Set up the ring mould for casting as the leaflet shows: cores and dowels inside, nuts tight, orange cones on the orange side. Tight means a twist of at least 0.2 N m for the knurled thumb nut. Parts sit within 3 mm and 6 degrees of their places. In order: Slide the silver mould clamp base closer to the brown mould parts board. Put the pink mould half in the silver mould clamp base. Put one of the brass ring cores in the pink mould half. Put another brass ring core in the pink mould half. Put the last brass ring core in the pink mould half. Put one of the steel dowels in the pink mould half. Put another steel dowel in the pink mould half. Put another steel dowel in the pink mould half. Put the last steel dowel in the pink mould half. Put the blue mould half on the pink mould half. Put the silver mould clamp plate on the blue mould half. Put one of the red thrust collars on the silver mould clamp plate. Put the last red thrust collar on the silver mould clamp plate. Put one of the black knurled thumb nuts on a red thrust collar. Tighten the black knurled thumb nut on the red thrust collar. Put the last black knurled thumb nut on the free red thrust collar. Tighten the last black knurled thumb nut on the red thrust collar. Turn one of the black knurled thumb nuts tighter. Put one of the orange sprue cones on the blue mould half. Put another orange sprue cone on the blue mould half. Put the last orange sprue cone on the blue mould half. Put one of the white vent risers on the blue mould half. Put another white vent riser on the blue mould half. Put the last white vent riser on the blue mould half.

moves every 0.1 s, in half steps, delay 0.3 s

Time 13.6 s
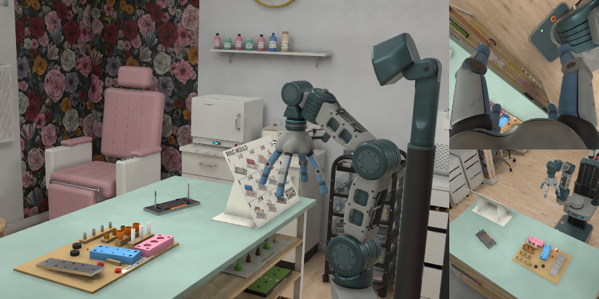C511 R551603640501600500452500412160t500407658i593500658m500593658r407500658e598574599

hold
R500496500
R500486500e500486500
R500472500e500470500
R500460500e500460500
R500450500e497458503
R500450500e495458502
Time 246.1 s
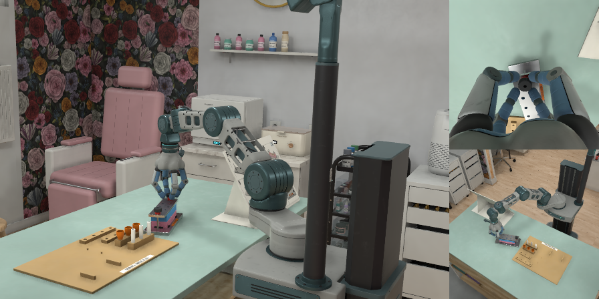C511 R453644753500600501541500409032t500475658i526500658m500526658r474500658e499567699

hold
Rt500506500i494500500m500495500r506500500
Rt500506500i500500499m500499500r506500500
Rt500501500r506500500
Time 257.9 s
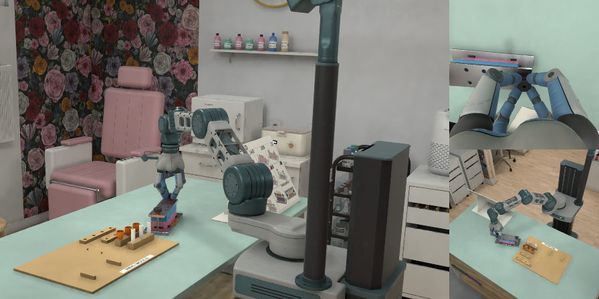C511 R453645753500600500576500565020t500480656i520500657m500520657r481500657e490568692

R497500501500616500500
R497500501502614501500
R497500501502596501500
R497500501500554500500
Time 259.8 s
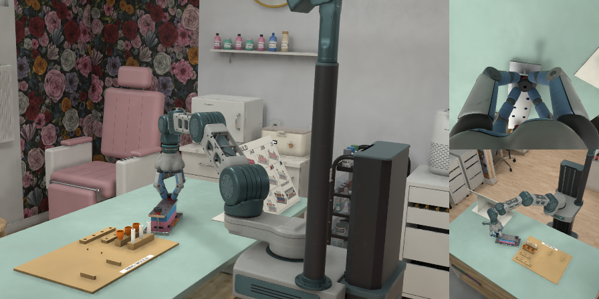C511 R453645753500600501570500428029t500476657i524500658m500524657r477500657e488571691

R503498499500384500500
R501498498500384500500i501500500m500501500r498500500
R498500499500384500500
R500500500500384500500t500499501r498500500
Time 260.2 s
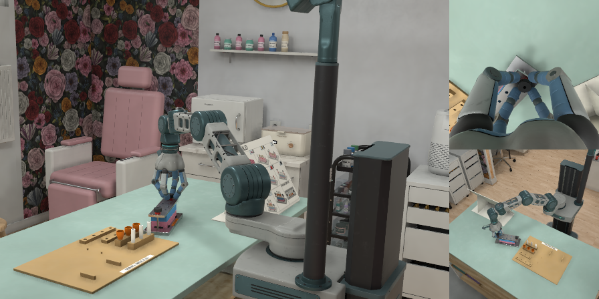C511 R453645753500600501598500481029t500476657i524500658m500524657r477500657e488570691

R500500500500386500500t500498501i501500500m500501500
R501500498500386500500
R500500500498384499500
R500500500500384500500
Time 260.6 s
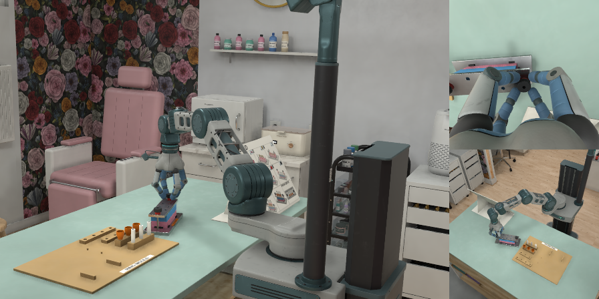C511 R453645753500600501579500561030t500476657i525500658m500525657r475500657e490568692

R500500500500386500500
R500498500500386500500
R500500500500384500500
R500502500500384500500
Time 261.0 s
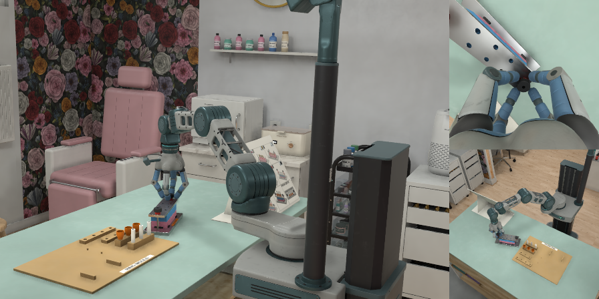C511 R453645753499600500516500599032t500474658i526500658m500526657r475500657e491566693

R500500500500386500500
R500500500500386500500
R500500500500386500500
R500500500500384500500
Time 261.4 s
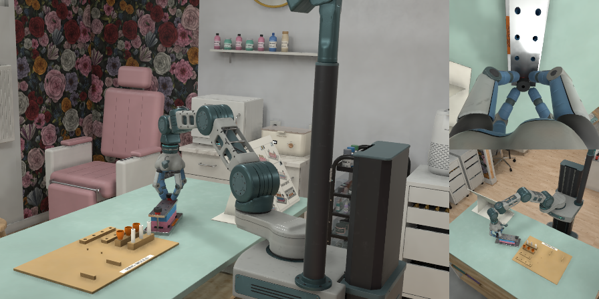C511 R452645753499600500437500577032t500474658i526500658m500526657r475500657e493565694

R498500499501384498500
R500500500501384498500
R500500500500386500500
R500500500500386500500
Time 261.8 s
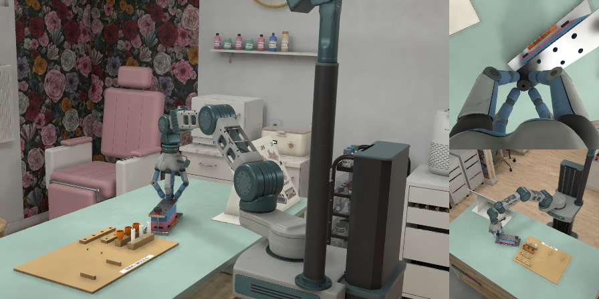C511 R452645753500600499400500493032t500474658i526500658m500526657r475500657e495565696

R500500500500386500500
R500500500500384500500
R500500500500384500500
R500500500500386500500
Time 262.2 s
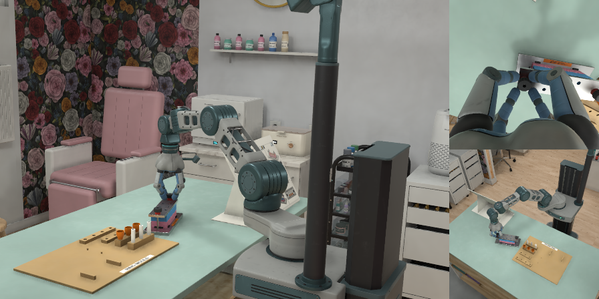C511 R452645753501600500439500421032t500474658i526500658m500526657r475500657e496566697

R500498500500388500500
R502498501500422500500
R500500500499468502500
hold
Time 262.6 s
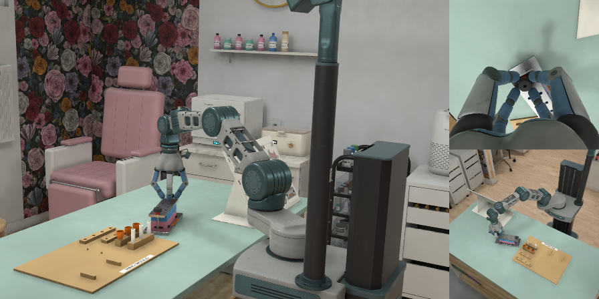C511 R453645753501600500519500402032t500474658i526500658m500526657r475500657e498567698

hold
Rt500504500i496500500m500497500r503500500
Rt500505500i494500500m500495500r504500500
Rt500505500r504500500
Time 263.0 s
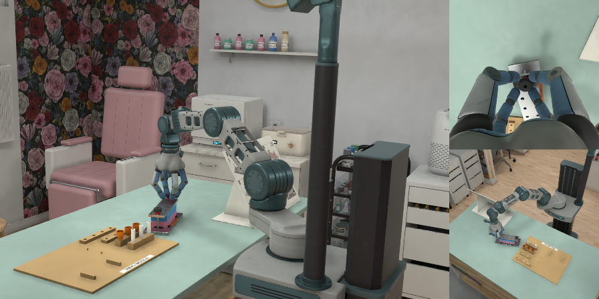C511 R453645753500600500543500410032t500474658i526500658m500526657r475500657e499567699

Rt500505500i499500499m500498500r504500500
R500500500t500505500i500500499m500501500r504500500
Rt500500499r504500500
R501500498500502500500t500502499i498500499m500498499r501500500
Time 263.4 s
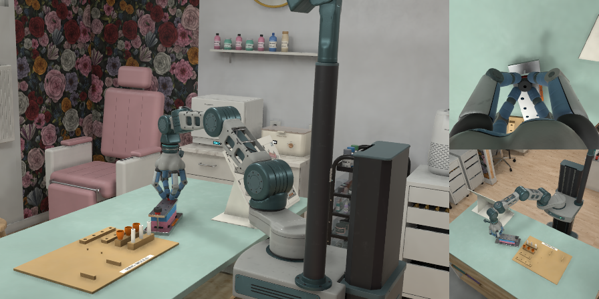C511 R453645753500600500542500409025t500479658i522500658m500523658r478500657e499567699

R501500498501538498500t500507497i491500497m500490496r507500497
R500500500501582498500t500512495i484500493m500483493r513500493
R501500498500608500500t500515492i479500489m500479489r520500489
R501500498500616500500t500516492i479500489m500479489
R501500498500616500500t500515492
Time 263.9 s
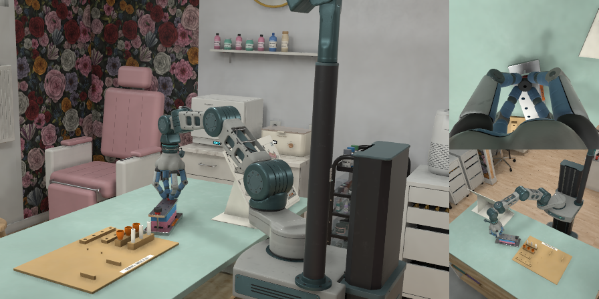C511 R453645753500600500532500405023t500481658i522500658m500523657r481500658e499567699

R499500497500614500500
R499500497500614500500t500515493
R499498497500614500500
R497498497500616500500
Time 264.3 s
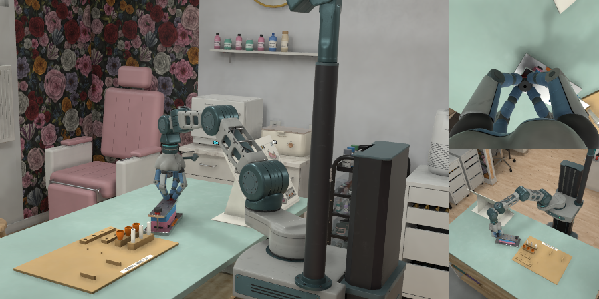C511 R453645753500600500453500412020t500482657i521500657m500521657r482500657e497566698

R497500497500616500500
R495500496500614500500
R494500498500614500500
R494500498499614502500
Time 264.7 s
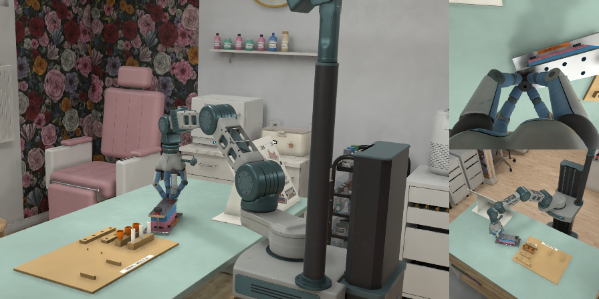C511 R453645753500600500403500477020t500482658i521500657m500521657r482500657e495565696

R494500498499614502500
R494500500500614500500
R494502500500614500500
R493502502502614501500
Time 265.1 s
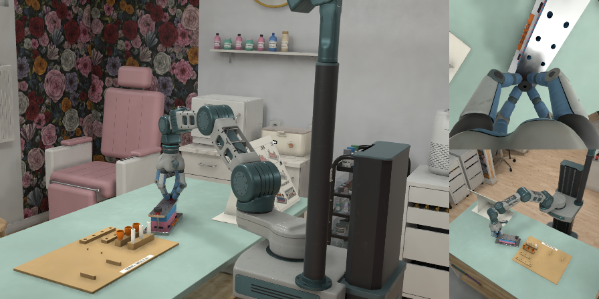C511 R453645753500600499418500558020t500481658i521500657m500521657r482500657e493566695

R493500502502614501500
R493500502502614501500
R493500502502614501500
R495500502502614501500i480499490r519499490
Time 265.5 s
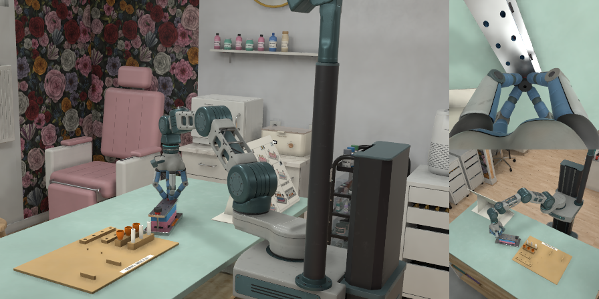C511 R453645753500600499489501599020t500482658i521500657m500521657r482500657e492567694

R495500502502616501500i480499490r519499490
R497500503502616501500i480499490r519499490
R497500503502614501500i480499489r519499489
R499500504502614501500i480499489r519499489
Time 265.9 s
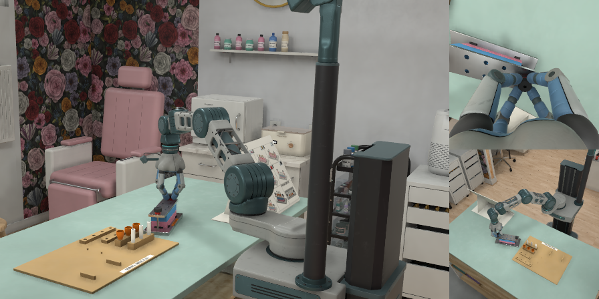C511 R453645753500600500559500581020t500482657i521500657m500521657r482500657e490568692

R499500504500616500500i480499490r519499490
R499500502500616500500i480498490r519498490
R499500502502612501500i480498490r519498490
R500500500502576501500i479498490r519498490
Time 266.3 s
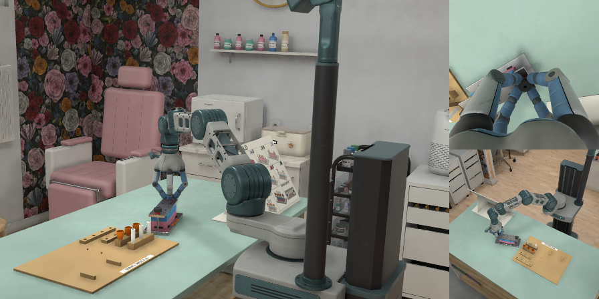C511 R453645753500600501600500499020t500482657i521500657m500521657r482500657e488569691

R500500500500532500500i479498490r519498490
Ri479498489r518498490
Ri479498489m501480490r518498490
Ri479498489m501480490r518498490
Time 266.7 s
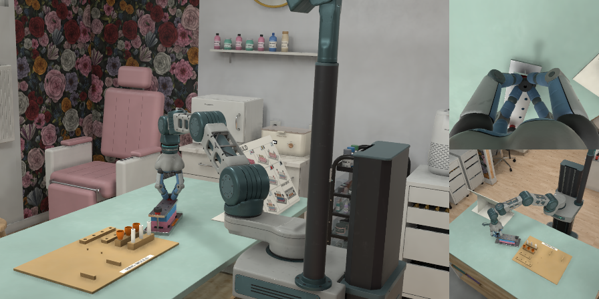C511 R453645753500600501573501432020t500482657i521500657m500521657r482500657e488570690

Rt500509496i487499494m500487494r511499494
Rt500502499i498500499m500498499r502500499
Rt500498500i502500500m500502500r498500500
Rt500496500i504500500m500504500r497500500
Rt500493500i505500500m500505500r495500500
Rt500493500m500505500r494500500
Rt500497500i501500500m500501500
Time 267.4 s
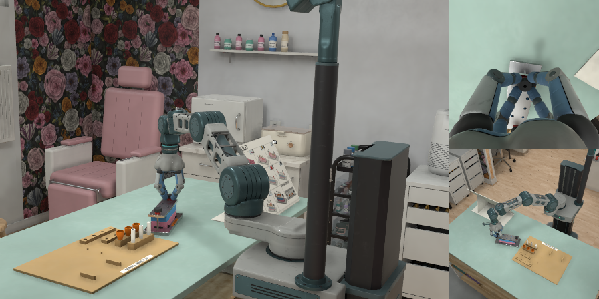C511 R453645753500600501571500430024t500480658i523500658m500523657r480500657e488570690

Rm500499500
R500500500500482500500
R500498500500440500500i499500500
R500498500500404500500
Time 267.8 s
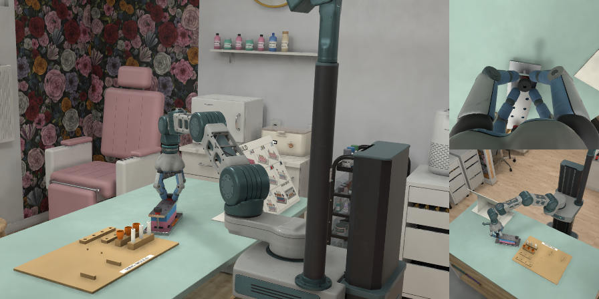C511 R453645753500600501571500430035t500473658i527500658m500527657r474500657e488571690

R500500500500388500500
R500500500500384500500
R500500500500384500500
R500498500500386500500
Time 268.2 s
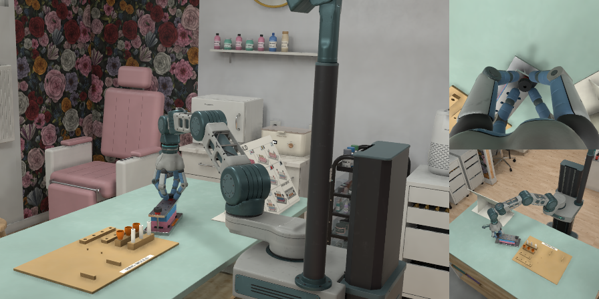C511 R453645753500600501596500472033t500474658i526500658m500526657r474500657e488570691

R500498500500386500500
R500500500500384500500
R500500500500384500500
R500498500500386500500
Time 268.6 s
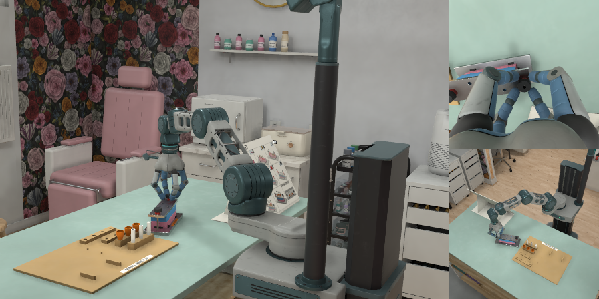C511 R453645753500600501584500554033t500474658i526500658m500526657r474500657e489568692

R500500500498386499500
R500500500498386499500e502502505
R500500500500386500500
R501500498500386500500
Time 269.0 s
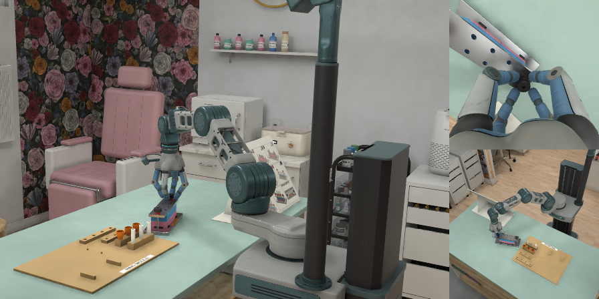C511 R452645753499600501516500599033t500474658i526500658m500526657r474500657e491566693

R502500501500386500500
R501500503500386500500
R500500500500384500500
R499500497500384500500
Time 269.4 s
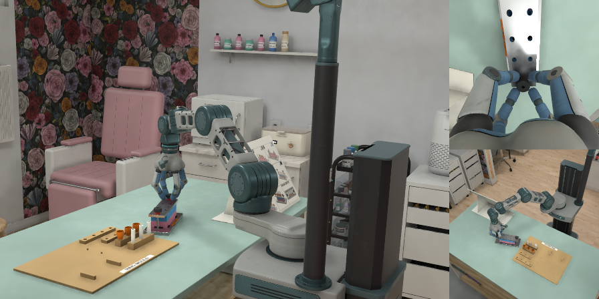C511 R452645753499600500445500583033t500474658i526500658m500526657r474500657e492566694

R500500500500386500500
R500500500500386500500
R500500500500386500500
R500500500500386500500
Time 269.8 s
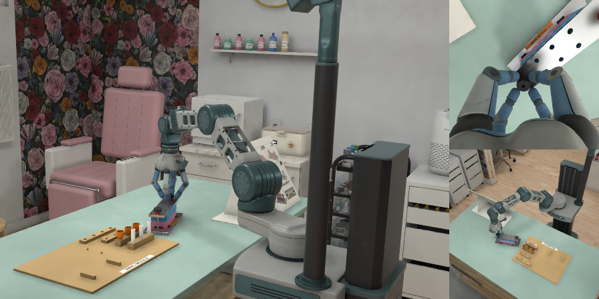C511 R452645753500600499400500503033t500474658i526500658m500526657r474500657e494565695

R500500500500386500500
R500498500500384500500
R500498500502384501500
R500500500502386501500
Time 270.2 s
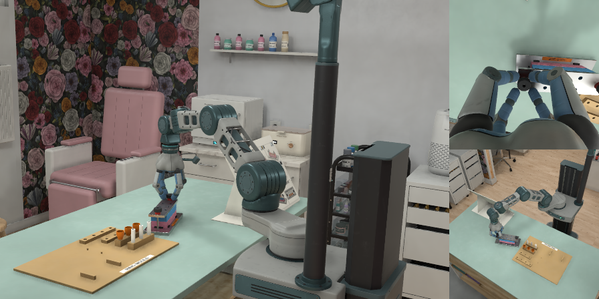C511 R453645753500600499431500428033t500474658i526500658m500526657r474500657e496566697

R500500500500386500500
R500500500500404500500
R500500500500446500500
hold
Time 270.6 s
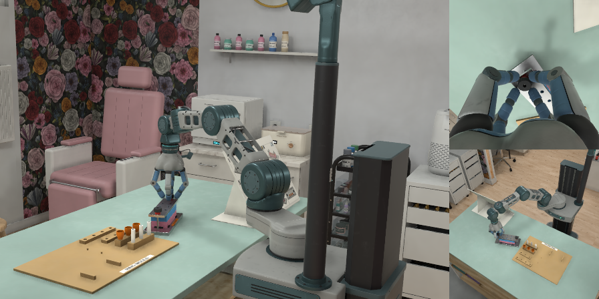C511 R453645753500600500509500400033t500474658i526500658m500526657r474500657e498566698

hold
Rt500504500i496500500m500497500r502500500
Rt500506500i495500500m500495500r504500501
Rt500506500i495500500
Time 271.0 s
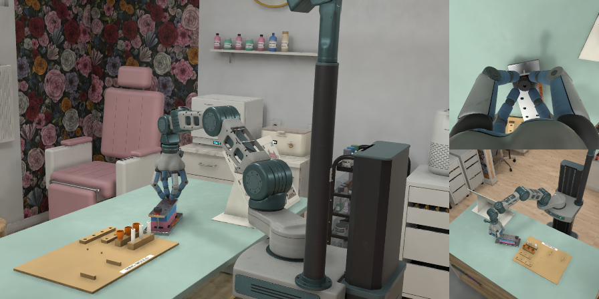C511 R453645753501600500542500409033t500474658i526500658m500526657r474500657e498567699

Rt500506500i499500500m500495500r504500500
R500498500500502500500t500501500m500495500r506500500
R500500500500536500500m500500499r506500500
R500500500500582500500t500504498i496500498m500496498r503500499
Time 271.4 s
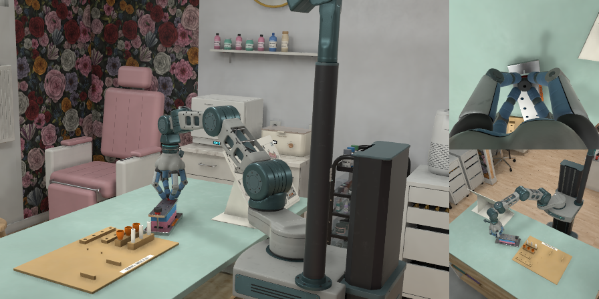C511 R453645753501600500542500409024t500479658i523500658m500522658r477500658e498567699

R500500500500608500500t500512495i484500493m500485493r513500493
R500500500500612500500t500519491i473500486m500474487r523500486
R499500497500612500500t500522488i469500482m500470482r528500482
R499500497500612500500t500521488m500470482
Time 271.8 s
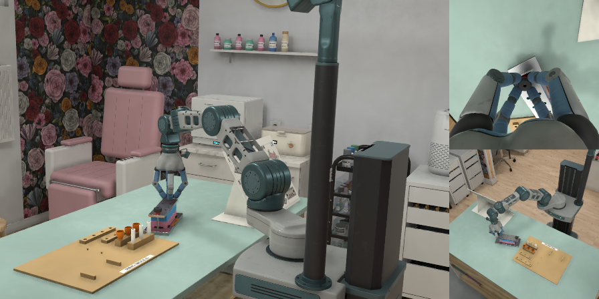C511 R453645753500600500504500400022t500480658i523500658m500521658r480500658e498566698

R499500497500612500500
R499500497500612500500
R497500497500614500500t500520489
R497500497500614500500
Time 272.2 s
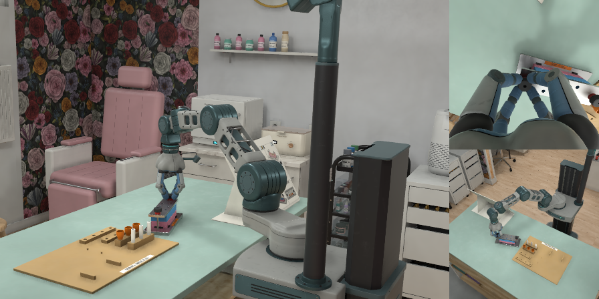C511 R453645753500600500429500429019t500482657i521500657m500520657r482500657e496566697

R497498497500612500500
R495498496500612500500
R494500498500612500500
R494500498500612500500
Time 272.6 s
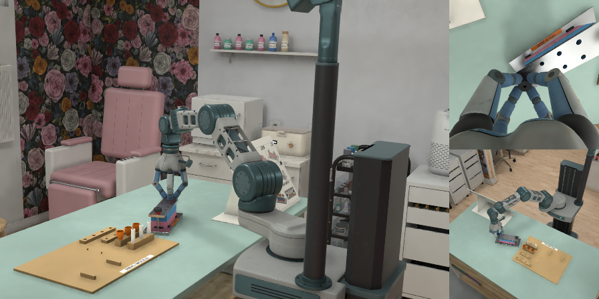C511 R453645753500600500400500505019t500482657i521500657m500520657r482500657e494565695

R494500498500612500500
R494500498499612502500
R494500498499612502500
R494500500500612500500
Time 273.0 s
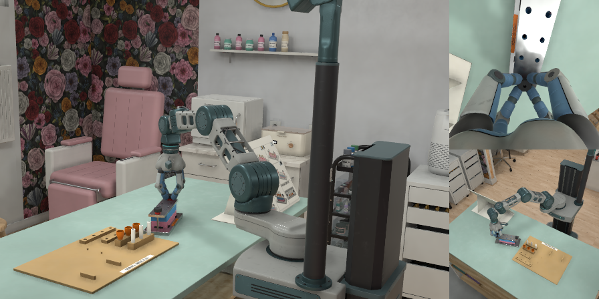C511 R453645753500600500436500577019t500482657i521500657m500520657r482500657e493566694

R496500501500614500500
R496500501502612501500
R496500501500594500500
R496500501500572500500
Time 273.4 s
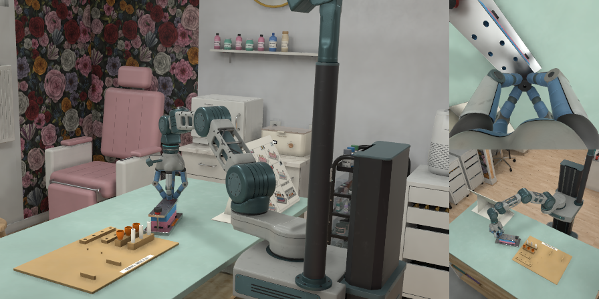C511 R453645753500600499513501599019t500482657i521500657m500520657r482500657e491567693

R500500500500494500500
hold
hold
hold
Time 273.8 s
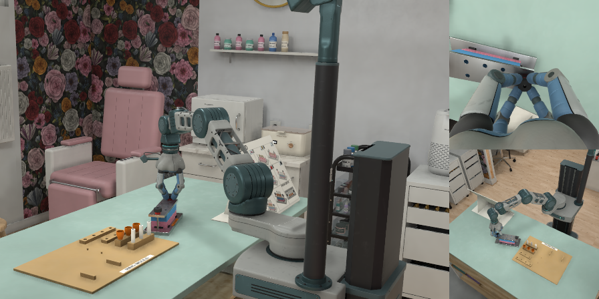C511 R453645753500600500565500576019t500482657i520500657m500521657r482500657e490568692

hold
R500500500500512500500
R499500502500526500500
R499500502500532500500
R500500500500532500500
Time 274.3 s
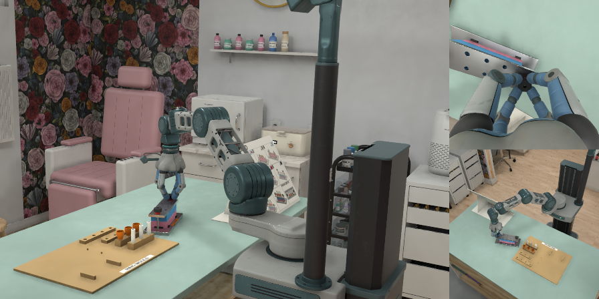C511 R453645753500600500554500584019t500482657i521500657m500520657r482500657e490567692

R500500500500532500500
R499500502500532500500
R499500502500522500500
hold
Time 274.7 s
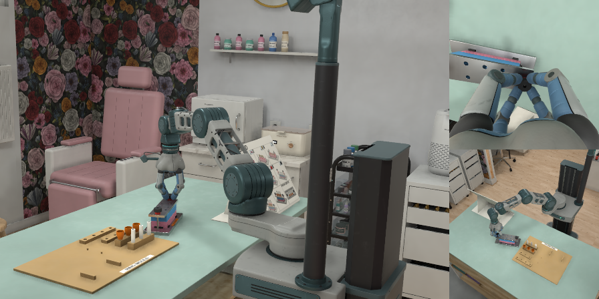C511 R453645753500600500569500572020t500482657i520500657m500521657r482500657e490567692

hold
Rt500515492i478501488m501476487r520501488
Rt500505498i492500497m500492497r507500497
Rt500499500i501500500m500501500r499500500
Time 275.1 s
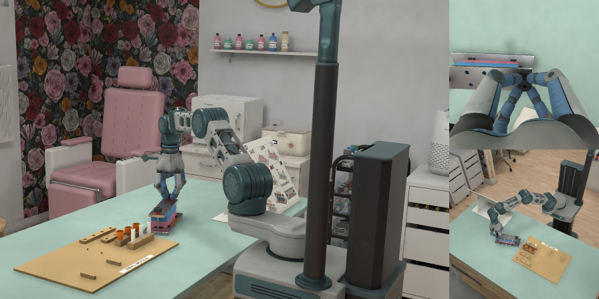C511 R453645753500600500578500562020t500482657i521500657m500521658r482500657e490568692

Rt500497500i503500500m500503500r497500500
Rt500495500i505500500m500505500r495500500
Rt500493499i506500499m500506499r493500499
Rt500494499i503500499m500503499r493500500
Rt500497500i501500500m500501500r496500501
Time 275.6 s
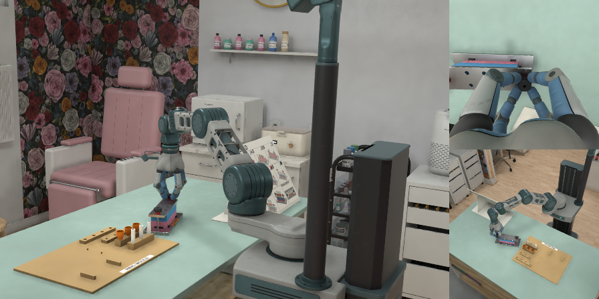C511 R453645753500600500579500561026t500478658i523500658m500523658r479500657e490568692

R501496498r499500501
R501482498
R499464496500496500500t500501500
R498446487500480500500
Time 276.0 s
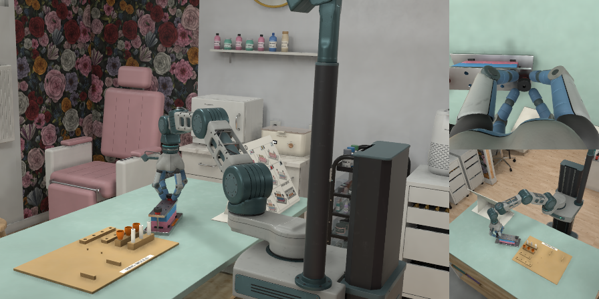C511 R453645753500600500579500561036t500472657i527500657m500527657r473500657e490568692

R496440473500458500500
R495450460500428500500
R493466453500404500500
R493480453500392500500
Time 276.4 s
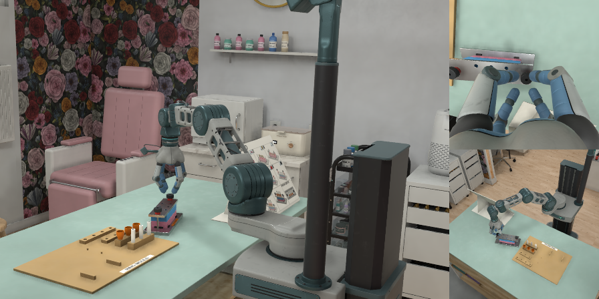C511 R453638752500600500576500565035t500473657i527500658m500527658r473500658e490565690

R492488455498390499500
R493494458498392499500
R495498460498392499500
R495500460500392500500
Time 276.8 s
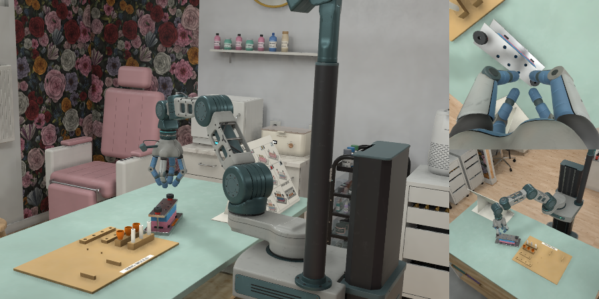C511 R451630741499600501511500599035t500473657i527500658m500527658r473500658e492557683

R493502459500392500500
R493504459501392498500
R494506462501390498500
R494508462500390500500
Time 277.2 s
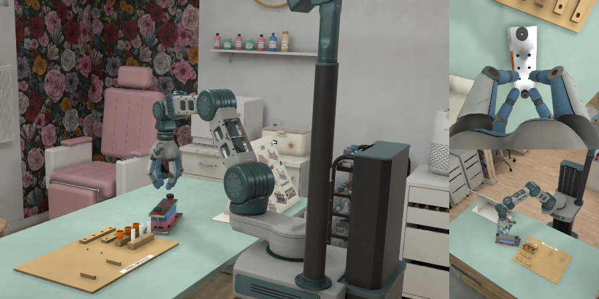C511 R449630732499600500436500577035t500473657i527500658m500527658r473500658e494552678

R494508462498392499500
R493512459498392499500
R492516457500392500500
R493522453500392500500
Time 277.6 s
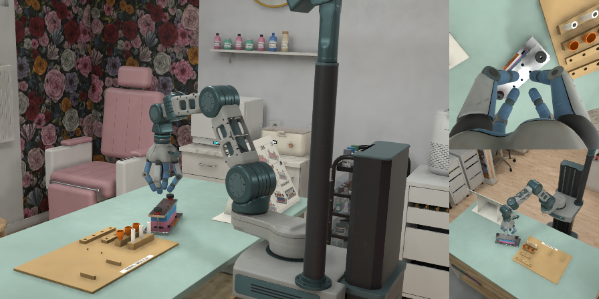C511 R448631725500600500402500517035t500473657i527500658m500527658r473500658e496548674

R494524456500398500500
R495516471500436500500
R498506489500476500500
hold
